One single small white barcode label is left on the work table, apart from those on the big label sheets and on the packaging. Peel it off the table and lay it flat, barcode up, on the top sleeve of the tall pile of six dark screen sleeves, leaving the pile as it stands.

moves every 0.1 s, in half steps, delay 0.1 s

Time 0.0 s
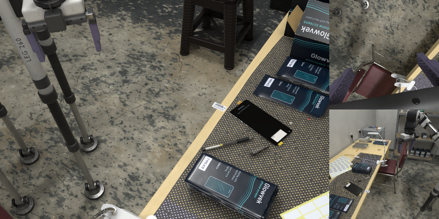C548 R444622397499600500598501522110e376576339

hold
R502502500500500498460
R517512508499506494460e517516496
R536524519498514488460e537534493
R556540530497520479500e559552494
R570550536496526473460e560540502
R583562540495530467460e567538511
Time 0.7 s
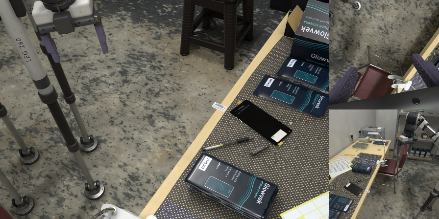C548 R450626400507600498599493514089e382582338

R591568541493532465465e574538519
R595574540495532465500e573532524
R596574538495532465500e572518534
R594576534495530467500e573516541
R595576532495528467500e576522547
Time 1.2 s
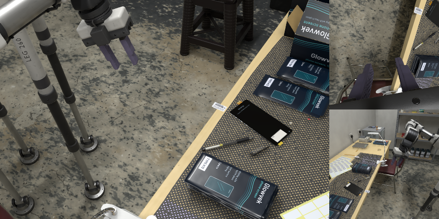C548 R472643410532594488594466489040e400589344

R593578527495528467500e576530549
R591580525494528469500e575538553
R592580523494528469500e575548557
R590580521494526471500e570550560
R578572517496522473500e560538561
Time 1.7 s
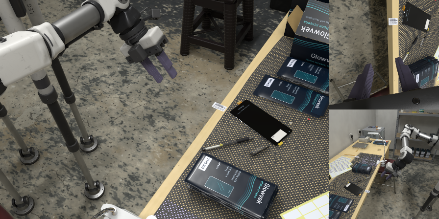C548 R492661416549583475579445472040e419598356

R567560511497518477500e547532553
R551546507496514483500
R536534505498510488500
R520518503499506494500
hold
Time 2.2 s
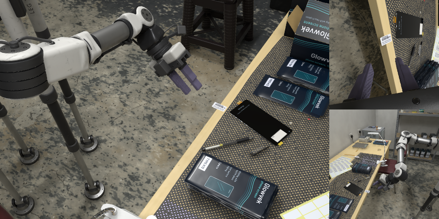C548 R510677420559571462561430463040e431606368

hold
hold
hold
R506512503493500489485
R511524506489500480500
R515534508484500473500
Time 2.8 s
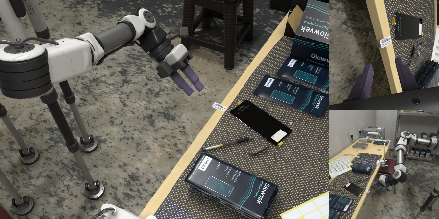C548 R511678420561569461558428463040e432608370

R517530506482500471500
R518528504480500469500
R518524501480500469500
R516522498480500469500
R516518498480498471500
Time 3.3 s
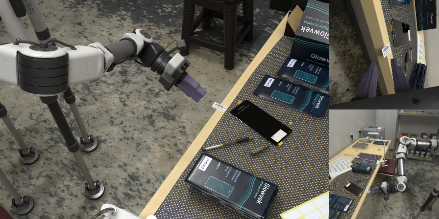C548 R515686421575545452538411475025e437615378

R517514496480498471500
R517510494482500469500e520508555
R517508494482500469500e524492572
R519502493482498471500e524488576
R520502489487500480500
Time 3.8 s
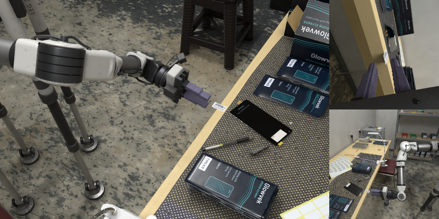C548 R519689421583519448516402489025e442619390

R520502489e505500523
R518502490498500498500
R513500494
hold
R503500496
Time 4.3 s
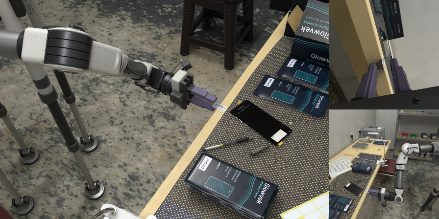C548 R524690418585505448504400498025e443619397

hold
R500500500500500500476
hold
R500500500
hold
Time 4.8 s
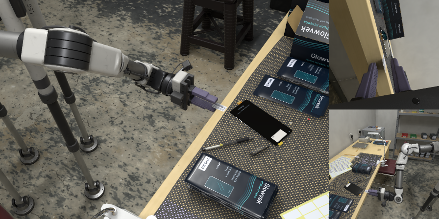C548 R525690418585505448504400497025e443619397

hold
hold
hold
hold
hold
hold
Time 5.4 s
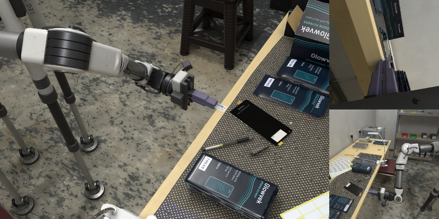C548 R525690418585505448504400497000e443619397

hold
R500496500505500509500
R500494500512500518500
R502488498516500527500
R502488498520500531500
R504482499522500533500
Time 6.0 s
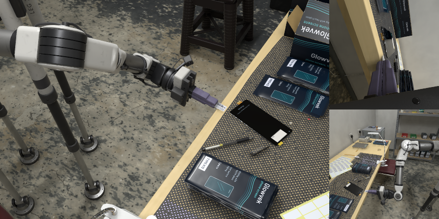C548 R525688417583520449517402490000e442614393

R504478499522500533500
R504468499520500533500
R502464498518500531500
R502472500512500518500
R502488500505500507500
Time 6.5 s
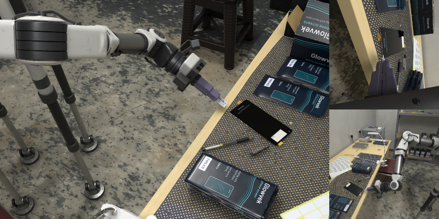C548 R525682417574548453541412475000e438602384

hold
hold
hold
hold
R498482486505500507500e488472486
R497460467510500516500e475458464
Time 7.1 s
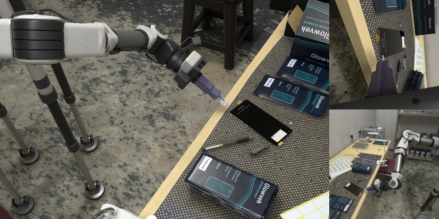C548 R526681417573551454543414473000e437601383

R497442439513500520500e457464429
R493442422515498524500e447470418
R493448406516500527500e441470419
R492454402517500525500e442488421
R490464396515500524500e446500428
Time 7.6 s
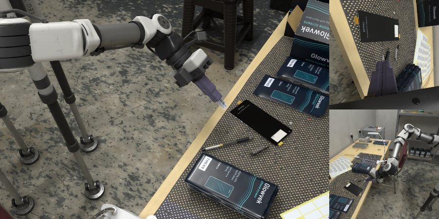C548 R524669402563568461558426464000e427592369

R491474392515500524500
R491480390515500524500
R491486392515500522500
R489494389513498520500
R489502391510498518500
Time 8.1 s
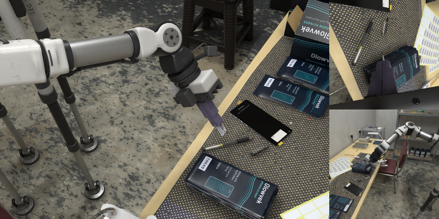C548 R522662376547583471571445456000e415592354

R489508406507500511500
R490510426
R491512446
R495512463
R497508479498500500500
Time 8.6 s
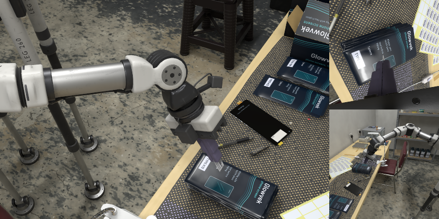C548 R519664355540589476575453453000e409596348

hold
R500500500
hold
hold
hold
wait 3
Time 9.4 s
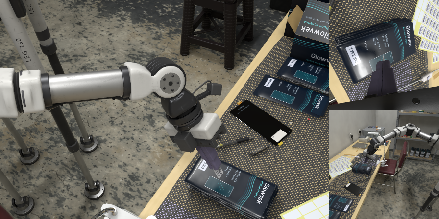C548 R519665352540588475575453453000e409597347

hold
R504510501498498498500
R506522501497494495500
R504524501
R502516500499496496525
hold
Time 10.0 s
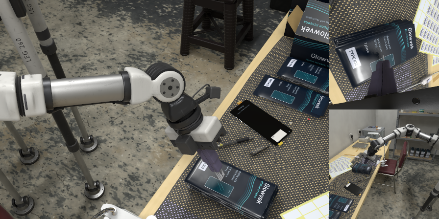C548 R520668352542587475575451456000e409598346

R498504500
hold
hold
hold
R500500500502500502500
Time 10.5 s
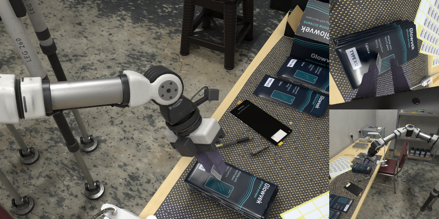C548 R520669352544587475575450457025e408599346

R498504502507500511500
R495510503511500522500
R493514505516500529500
R491514507520500533500
R489516507521500535500
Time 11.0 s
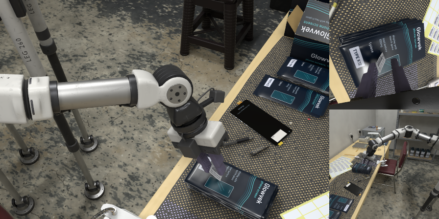C548 R519670353532593481580462454025e412601348

R489516507521500535500
R489516509519500535500
R489514507520500533500
R489512507516500529500
R491510505511500520500
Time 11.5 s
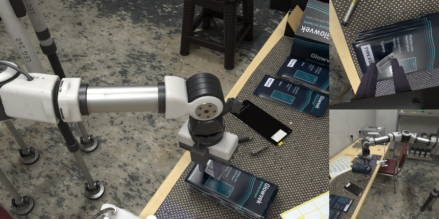C548 R516674354503600498587496450025e424609359

R495504503505500511500
R498502502501500504500
hold
hold
hold
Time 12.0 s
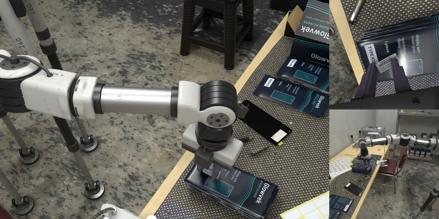C548 R515675355494600504586507450026e429612365

R500504500
R500510500
R500514500
R498514500
R500510500
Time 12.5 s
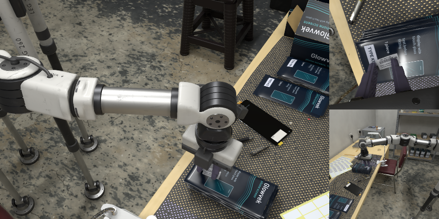C548 R515676355494600503586507450025e429612365

R500514500
R500516500
hold
R498518500502500502504
R496518501
hold
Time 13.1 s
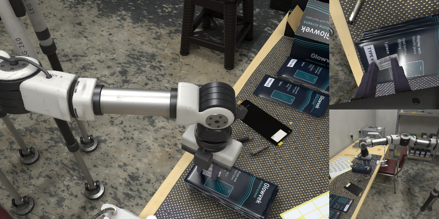C548 R515676355495600503586506450025e429612365

hold
hold
R498520500
R496520501500500502512
R492518503
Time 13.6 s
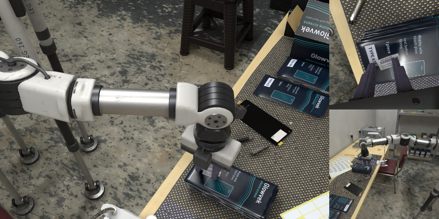C548 R515676355495600503586506450035e428612364

R492520503
hold
hold
hold
hold
R498498500502500502500
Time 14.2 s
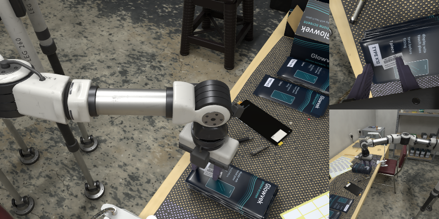C548 R514676356496600502587504450041e427611362

R496492501501500504500
R496484501500500500500
R495472503495500491540
R494456501490500482540
R489444505487500476540
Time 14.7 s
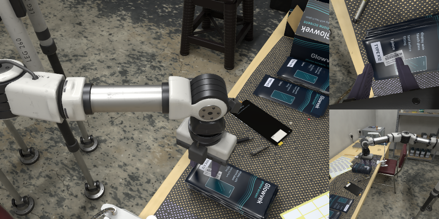C548 R513672356499600500587501450041e424609359

R482438510484500473540
R474436514484502471540
R465436521484500471540
R458438522486500474531
R460448525487500478500e439458473
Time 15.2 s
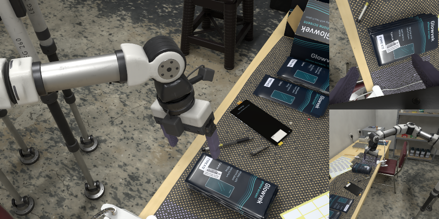C548 R507657359523596487584474452101e408594347

R467462520490500482500e451484475
R480480511e472502482
R492492503
R498500502500500500500
hold
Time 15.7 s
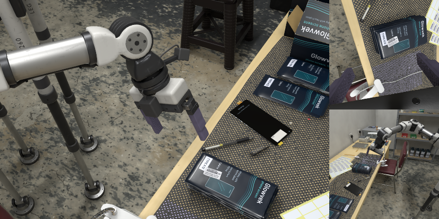C548 R501650363532593481580463454110e397589342

R500500500
hold
hold
hold
hold
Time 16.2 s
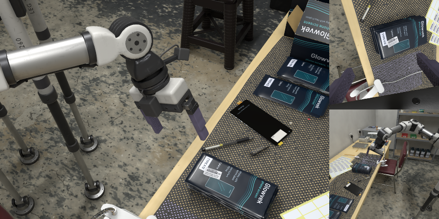C548 R501650363533593481580462454110e397589342

hold
hold
hold
hold
hold
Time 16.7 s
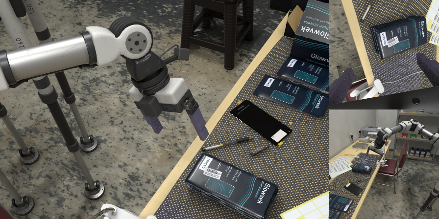C548 R501650363533593481580462454110e397589342

done
